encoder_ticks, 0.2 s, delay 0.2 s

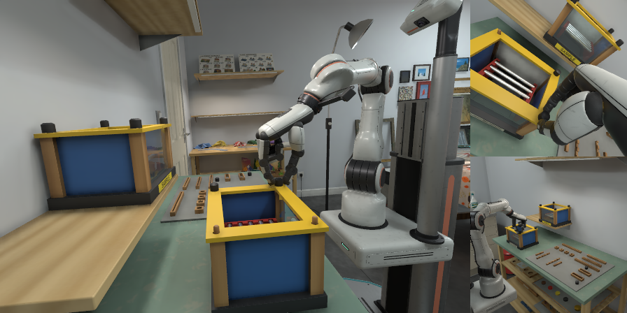R joints -42 -20 117 -49 65 36, 451 238 174, 5 0 -100, 100 -1 5, 6, tips 22 47 176, 23 84 177, 9 64 90, -14 60 80, -31 59 72. Torso joints 356. Base. Camera 599 813 342, -7 -98 -18, -100 8 -5
1575,1821,3381,1490,2789,2457,6,22,47,176,23,84,177,9,64,90,-14,60,80,-31,59,72,356,0,0,2048

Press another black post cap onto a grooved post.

1574,1821,3377,1490,2793,2455,0,24,58,173,24,74,174,9,64,89,-14,62,79,-30,59,72,356,0,0,2048
